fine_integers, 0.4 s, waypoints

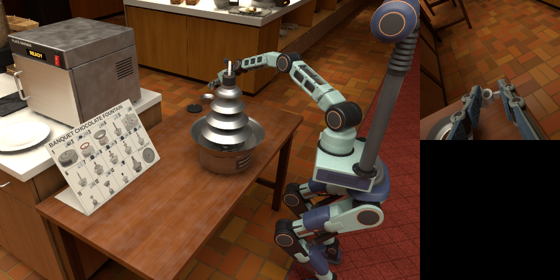R 752 -518 79, 69 -36 -63, -46 -89 0, 31. Base. Camera 151 1313 923, 27 -80 -54, -95 -33 1
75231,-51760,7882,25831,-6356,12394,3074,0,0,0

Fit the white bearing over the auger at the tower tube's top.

70184,-43540,20826,25882,-6362,12344,1870,4,0,0
